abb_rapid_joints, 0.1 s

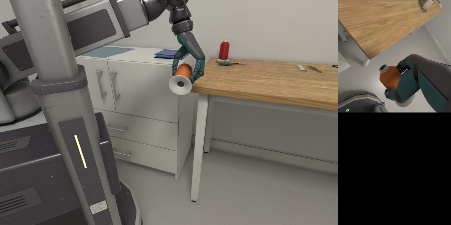R joints 99 108 39 -10 -94 21, -46 -517 829, 14 33 -93, -52 -78 -35, 45, tips 15 14 122, 21 73 123, 4 75 123, -13 76 119, -28 70 107. Torso joints 397. Camera -556 -218 1013, 79 -37 -49, -43 -90 -1
MoveAbsJ [98.9,107.9,39.1,-9.8,-94.0,20.8], vmax, fine, tool0;
g_MoveTo 45.3;
Set_thumb [15.1,14.1,122.5];
Set_index [21.1,73.5,123.0];
Set_middle [3.8,75.4,123.3];
Set_ring [-12.6,76.3,119.2];
Set_little [-28.1,69.6,107.4];
Set_torso [397.2];

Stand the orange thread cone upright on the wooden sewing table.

MoveAbsJ [99.0,106.7,36.5,-9.8,-92.9,20.9], vmax, fine, tool0;
g_MoveTo 30.3;
Set_thumb [15.1,41.1,114.5];
Set_index [20.2,57.5,120.1];
Set_middle [4.2,64.3,120.3];
Set_ring [-12.2,71.3,118.7];
Set_little [-27.9,69.9,107.3];
Set_torso [422.3];
